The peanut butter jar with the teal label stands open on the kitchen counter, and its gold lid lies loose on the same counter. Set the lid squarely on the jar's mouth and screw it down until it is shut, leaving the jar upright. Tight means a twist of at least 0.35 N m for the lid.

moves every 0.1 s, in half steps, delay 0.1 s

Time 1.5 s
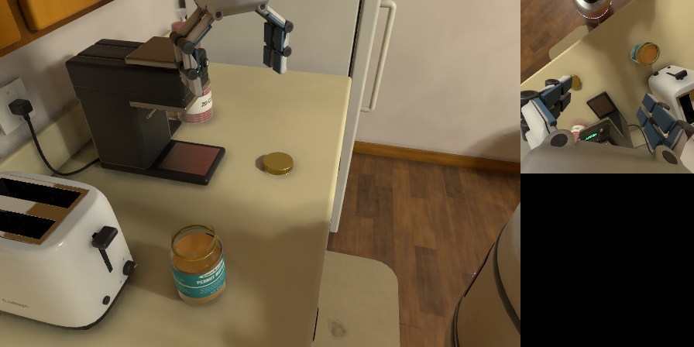C539 R490563379500600500414500449120e557472340

hold
R502506508500490500500
R505514520500476500500
R510526533500464500500
R514534545500462500500
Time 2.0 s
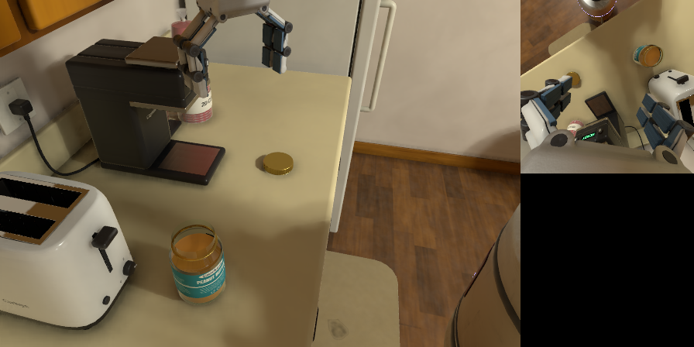C539 R491564381500600500420500440120e557473341

R515542551500460500500
R514546554500460500500
R515550551500460500500
R513550547501462502500
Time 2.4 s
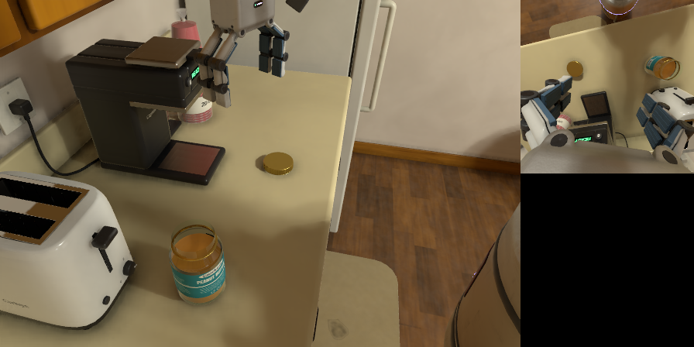C539 R494574393500600500442500418120e555478348

R514552545501462502500
R513554543503462501500
R512558541502460499500
R511560539502460499500
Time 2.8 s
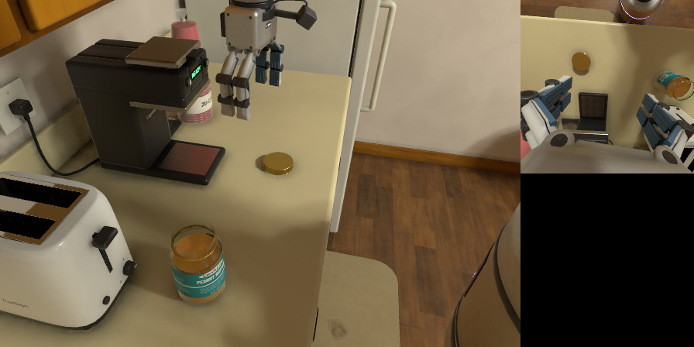C539 R496583400500600500463500407120e553482353

R509560536500462500500
R510562533501462502500
R511564530501462502500
R507564528500460500500
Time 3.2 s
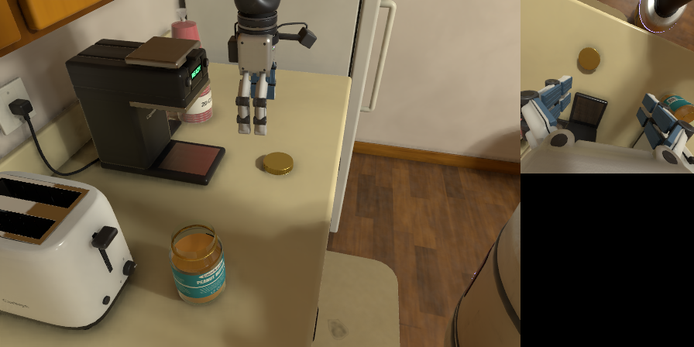C539 R498597408500600500493500400120e551491361

R506564524500462500500
R506566521502462499500
R507564519503462501500
R505556515501460502500
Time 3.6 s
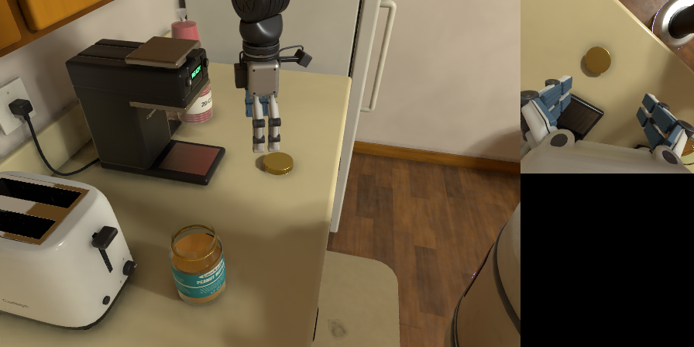C539 R499610412500600500520500402120e548499366

R504546512501464502500
R502534508500474500500
R500522504500484500500
hold
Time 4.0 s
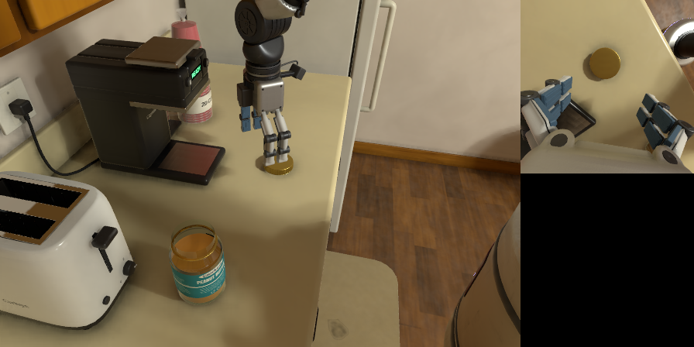C539 R500617414500600500539500408120e547504368

hold
hold
R519502515500500500468
R536510531
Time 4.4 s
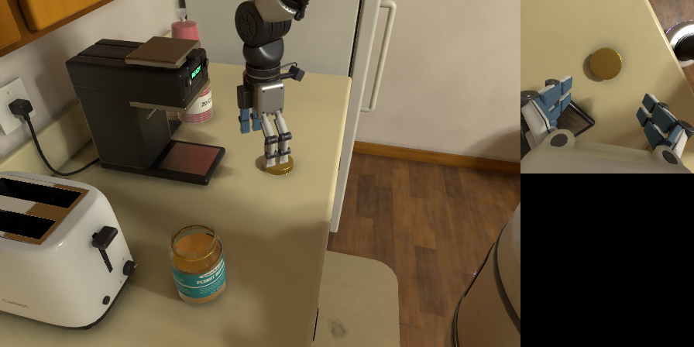C539 R501618415500600500539500408120e547504369

R544530538
R539548532
R523554520
R512550510
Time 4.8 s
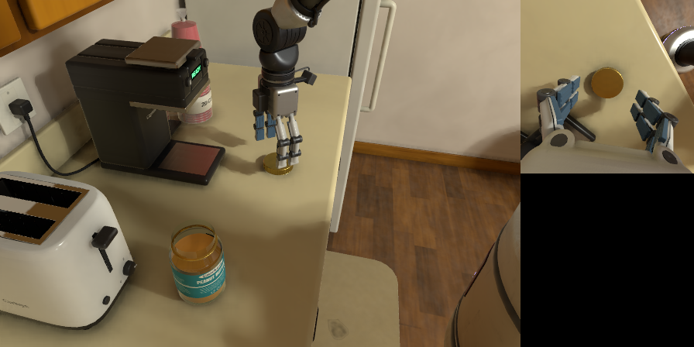C539 R508626421500600499539499408092e550509374

R504538503
R501526502
hold
R500504500
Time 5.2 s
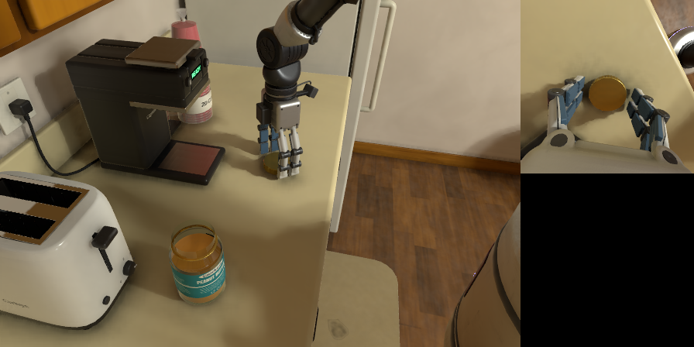C539 R509631422500600499539500408088e549513375

hold
R499500498502500499466
hold
hold
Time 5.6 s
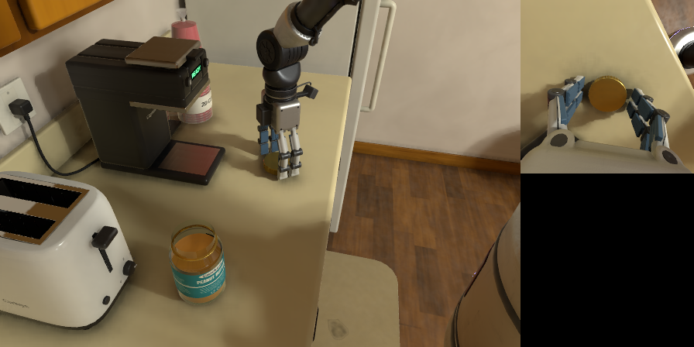C539 R509631421500600500539500408085e549513375

hold
hold
hold
hold
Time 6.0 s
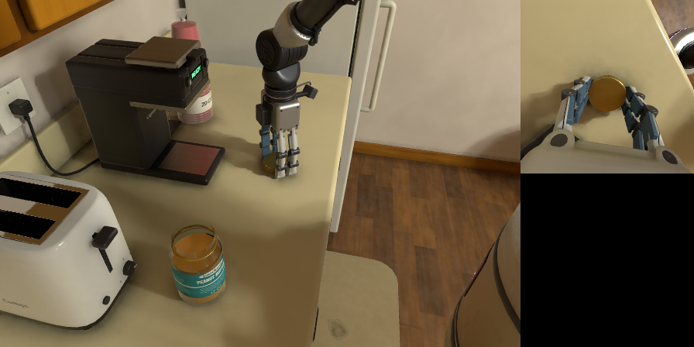C539 R509631421500600500539500408066e549513375

hold
hold
hold
R499480498
R499458494500498500500
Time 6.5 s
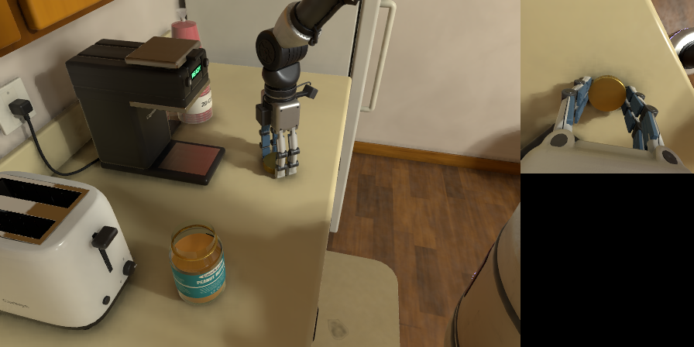C539 R509631421500600500539500408066e549513375

R496432484500484500500
R494422470498470501500
R486418455498462501500
R484426443500460500500
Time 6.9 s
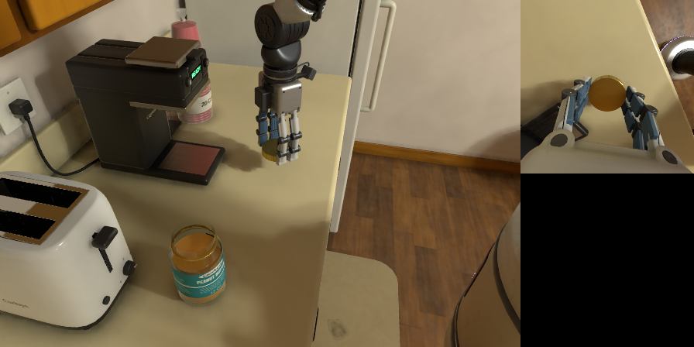C539 R507616416499600500554501416066e551500369

R483436432499458498500
R481444427499460498500
R478450421497460499500
R478456417498460501500
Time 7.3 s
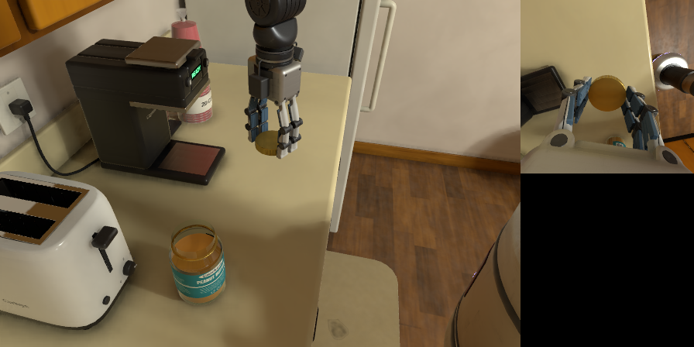C539 R503604402500600500575500434066e551488359

R479464414500460500500
R476470413500460500500
R475474412499458498500
R474478410497460499500
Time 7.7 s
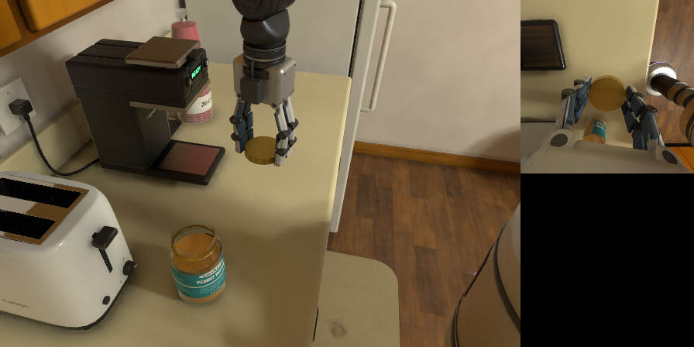C539 R499598385500600501591500458066e551481349

R476482409498460501500
R475486407498460501500
R476490409500460500500
R475492407499460498500
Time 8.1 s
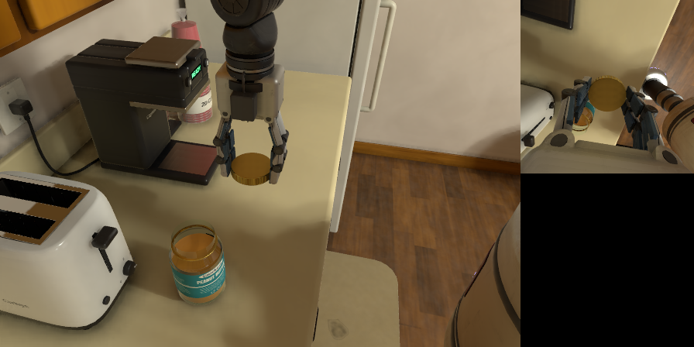C539 R494595366500600500599500485066e550477339

R475494407497460499500
R475498407498460501500
R475500407498460501500
R475502407500458500500
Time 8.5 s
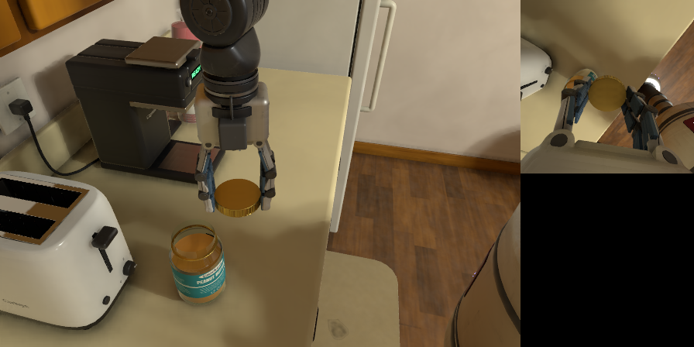C539 R489594348500600500599500512066e548476330

R477504415500458500500
R481506427498462501500
R486506446498468501500
R488504463498476501500
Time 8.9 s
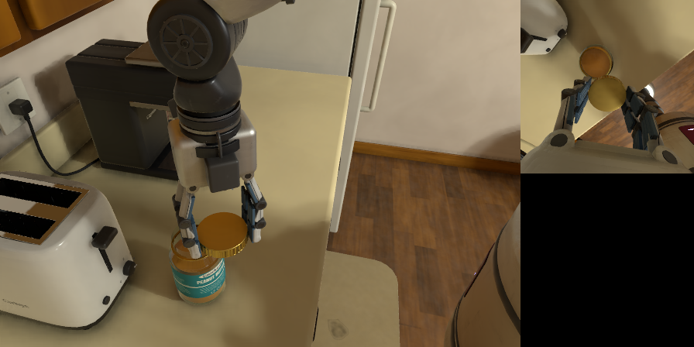C539 R485595333500600500593500538066e546476322

R494502479500486500500
hold
hold
hold
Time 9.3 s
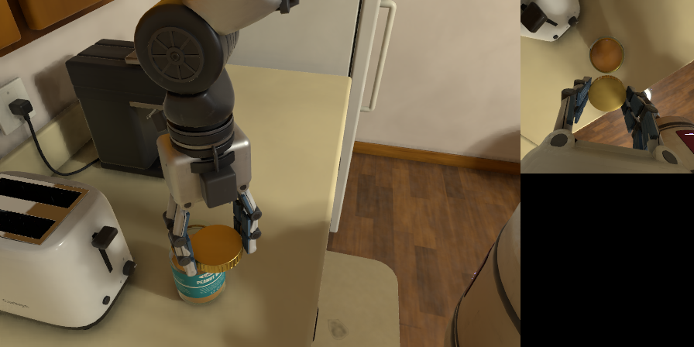C539 R484595330500600500590500544066e545476321

hold
R485502519
R470506538
R456512551
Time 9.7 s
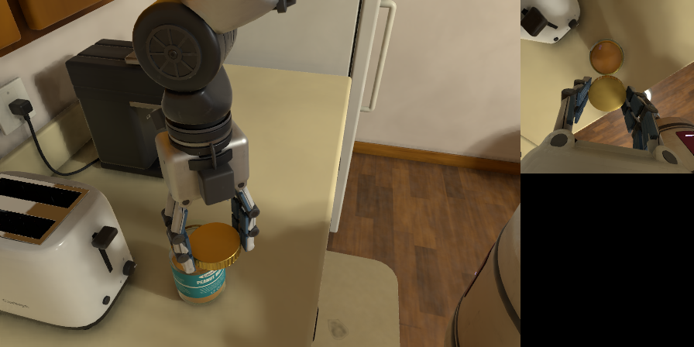C539 R483595333500600500590500543066e545477322

R456514551
R466512540
R480510526
R490512512
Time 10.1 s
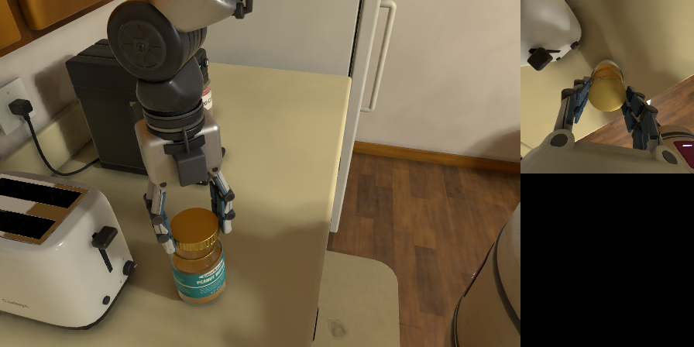C539 R475598342500600500590500543066e538484327

R497514504
R500518500
R502518499
R500512500
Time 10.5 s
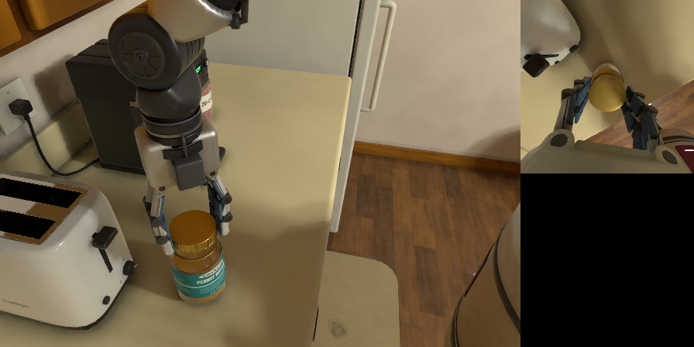C539 R475601342500600500590500543066e537486328

hold
hold
hold
R500510500
R500518500500504500500
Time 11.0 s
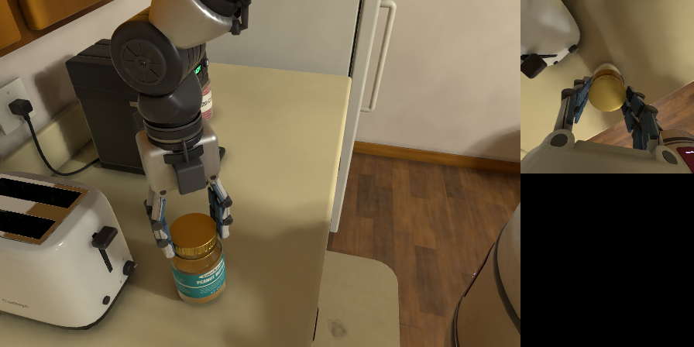C539 R475602342500600500590500543066e537486328

R500516500500528500500
R502510499500558500500
R502510499500588500500
R502510499500608500500
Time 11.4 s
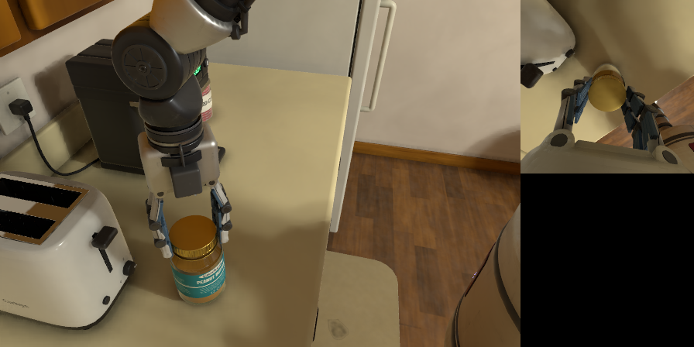C539 R474603343500600500598500519066e536487328

R500510500500618500500
R500512500500622500500
R500512500500624500500
R500512500500622500500
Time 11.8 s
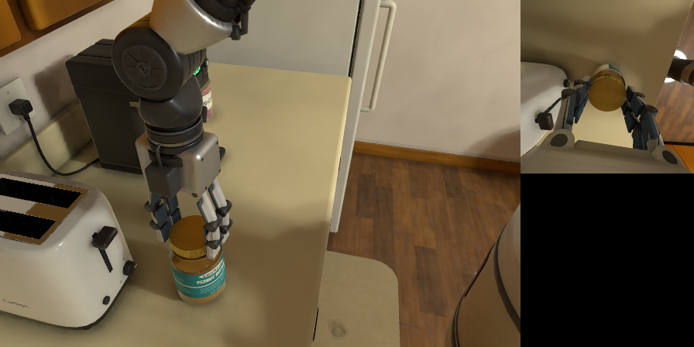C539 R474603343500600500583500444066e536487328

R500512500500622500500
R500510500500622500500
R500510500500622500500
R500512500500622500500
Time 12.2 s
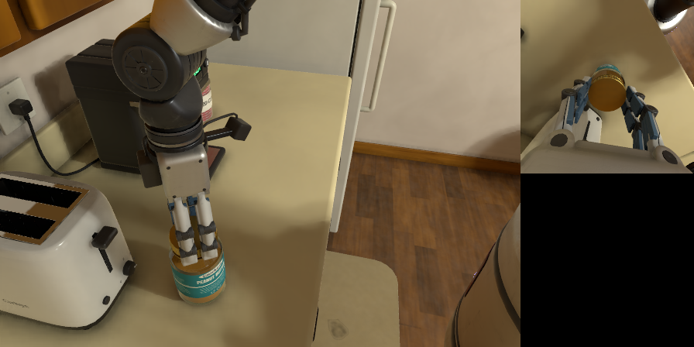C539 R474603343500600500515500401066e536487328

R500510500500624500500
R500510500500624500500
R500510500500622500500
R500510500500622500500
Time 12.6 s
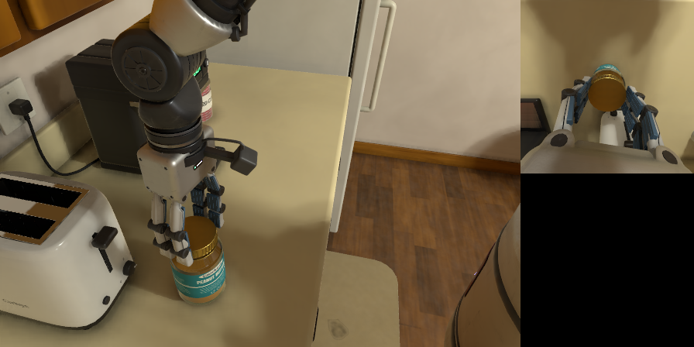C539 R474603343500600501437500423066e536487328

R500512500500622500500
R500512500500622500500
R502510499500622500500
R502510499500620500500
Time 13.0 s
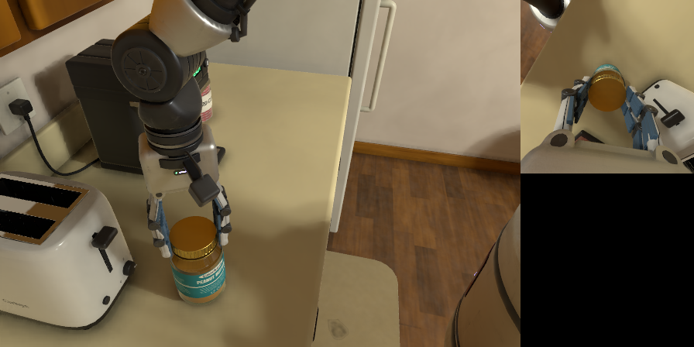C539 R474603343500600501400500493066e536487328

R502510499500604500500
R502510499500584500500
R500510500500550500500
hold
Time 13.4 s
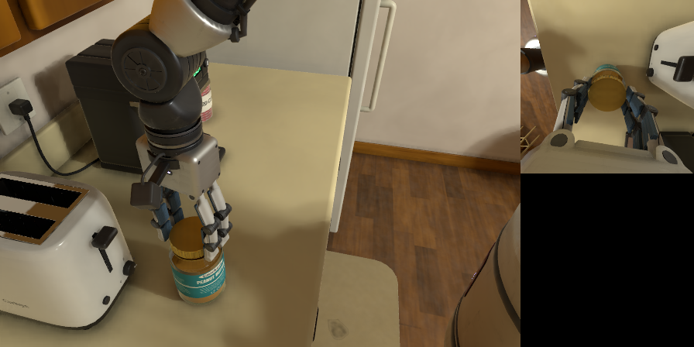C539 R474604343500600500417500555066e536487328

hold
R502510499500502500500
hold
hold
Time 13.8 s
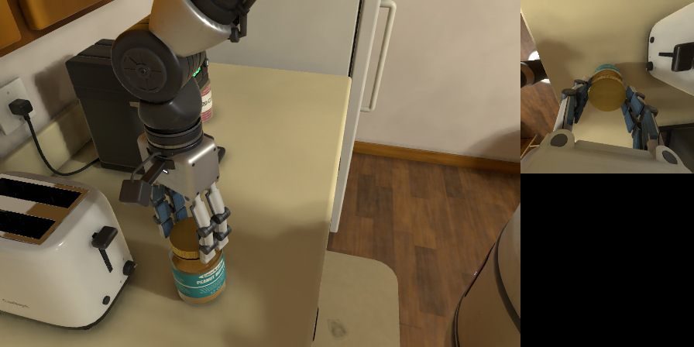C539 R474604343500600500419500559066e536487328

R500506500
R500502500500500500514
R500500500500500500512
hold
hold
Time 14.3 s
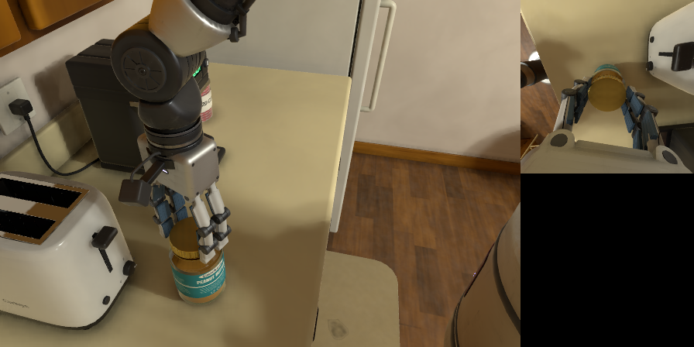C539 R474604343500600500419500559067e536487328

hold
hold
R500498500
R500484500
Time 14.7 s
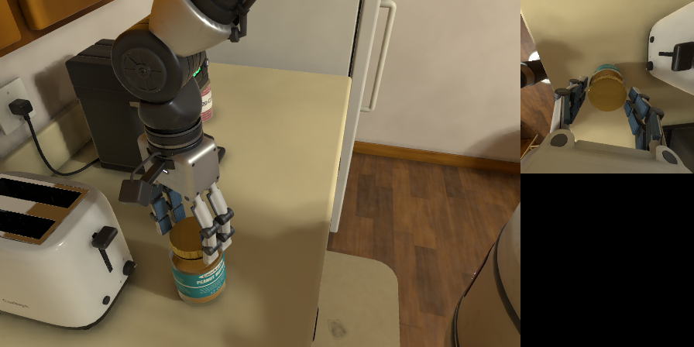C539 R474603343500600500419500559078e536487328

R500470500
R500470500
R500484500
hold
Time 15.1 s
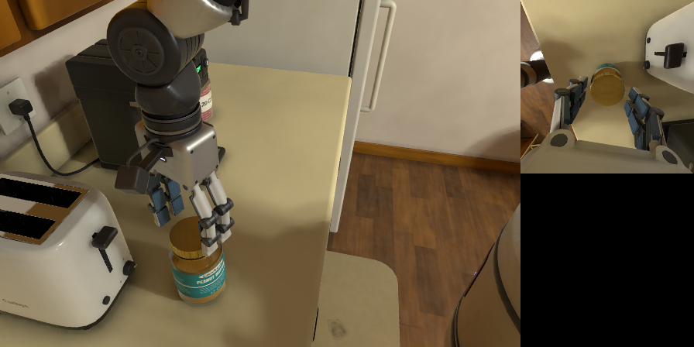C539 R475599343500600500419500559078e538485327

R498500501
R500500500500500500470
hold
hold
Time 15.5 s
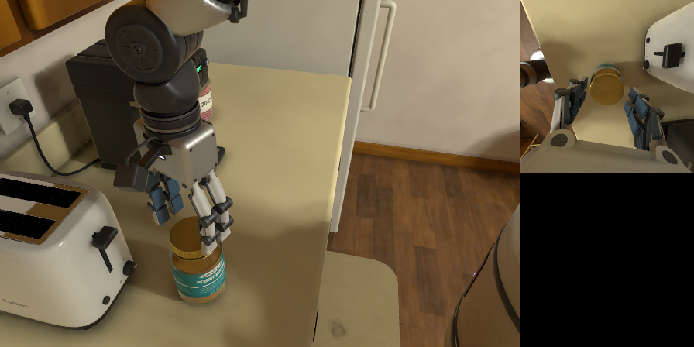C539 R474599343500600500419500559075e538485327

hold
hold
hold
hold
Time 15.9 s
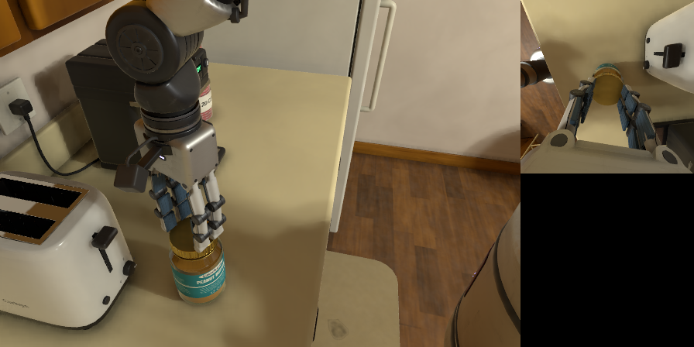C539 R474599343500600500419500559048e538485327

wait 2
R500510500
R500524500
R504536498
R506542499500504500500
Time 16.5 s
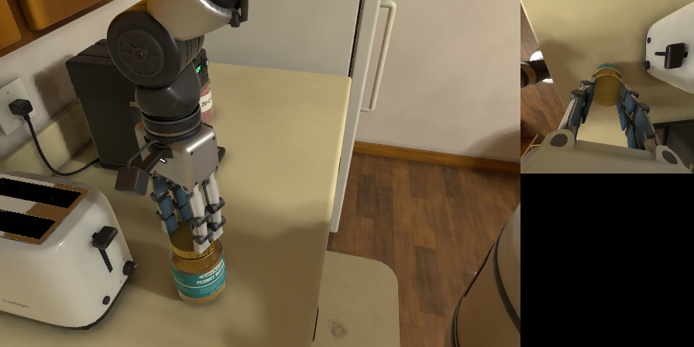C539 R474600343500600500419500559049e537485328

R506546499499528498500
R506546499498554496500
R506544499498564496500
R506544499498560496496
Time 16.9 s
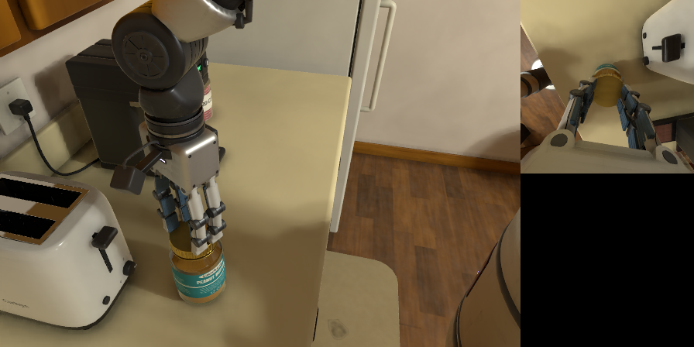C539 R475600342499600500430499571051e537486328

R506544499498544496500
R506544499498530496500
R506544499498518496500
hold
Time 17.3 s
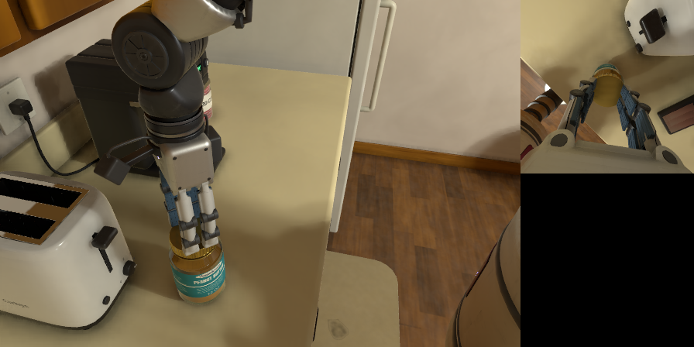C539 R475600343499600501455499589050e537486328

hold
hold
hold
R507552496498514496500
R510558497498526496500
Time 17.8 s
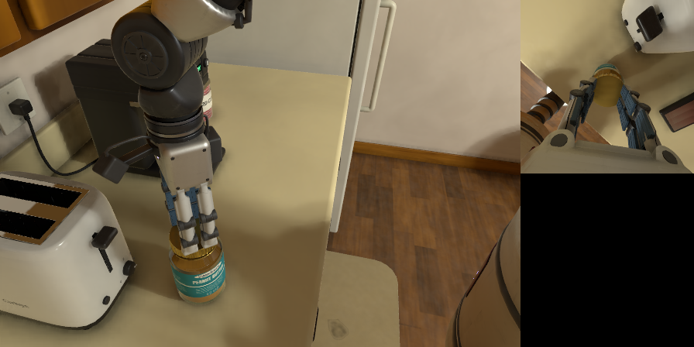C539 R475600343499600501456499590050e537486328

R510558497498534496500
R508554498498536496500
R504532498497526495505
R502508499496514496500
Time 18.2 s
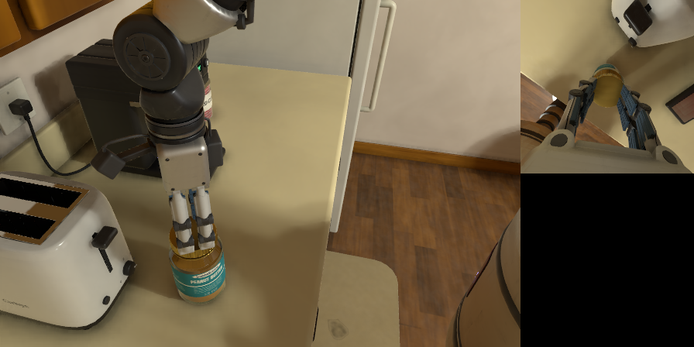C539 R475600343498600502475498597051e537485327

R500504500
R502506499497502499490
R502506499
R501506497500500500503
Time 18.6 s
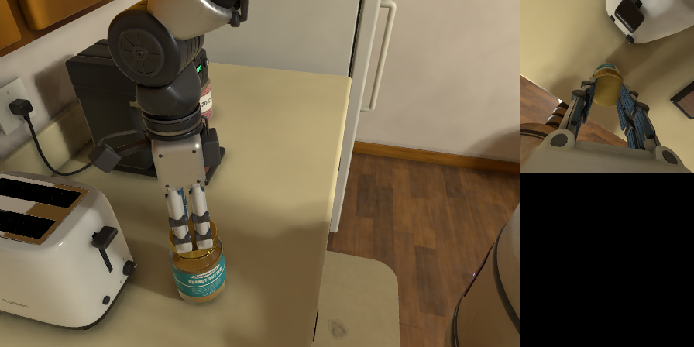C539 R474600343500600500478500598045e538485328

hold
hold
hold
hold
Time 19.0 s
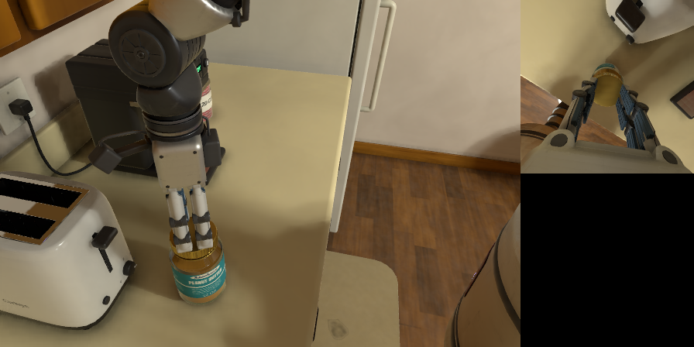C539 R475600343500600500478500597048e538485328

R500482500
R502456499499500498540
R504436500500500500540
R513432498500500500540
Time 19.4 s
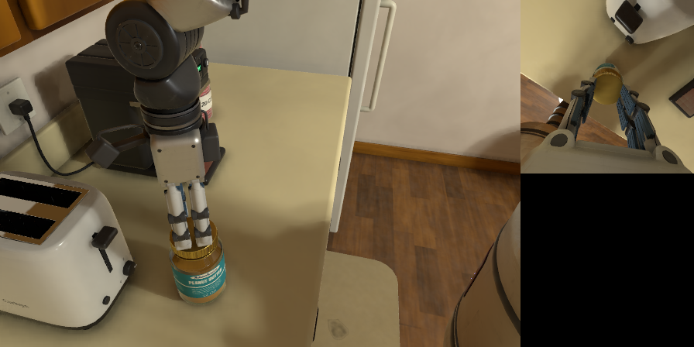C539 R475594343500600500478500598051e541482327

R526430494500500500540
R540430491500500500540
R558440486500500500540
R566452484499500498540
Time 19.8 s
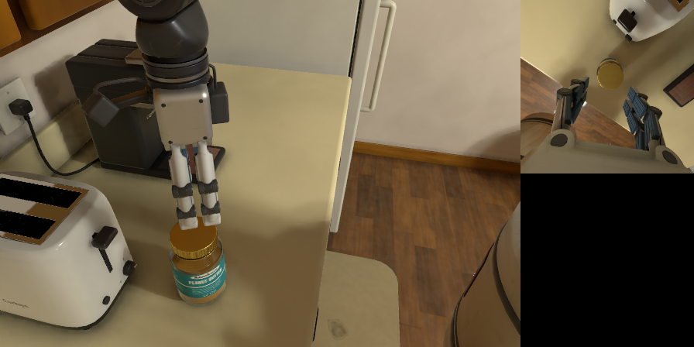C539 R480581341500600500478500598083e551472325

R560468485499500498533
R542482490
R524492494
hold
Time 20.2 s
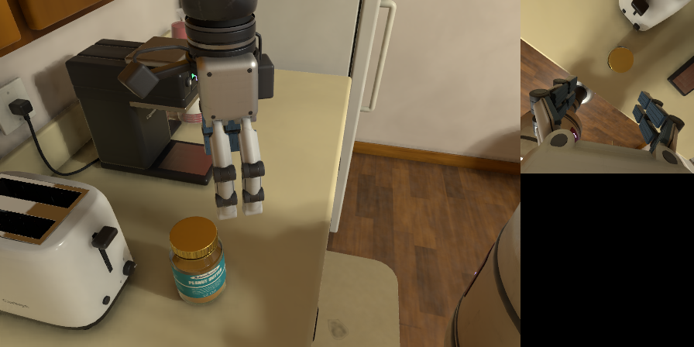C539 R491575339500600500478500598117e559466323

hold
hold
hold
hold
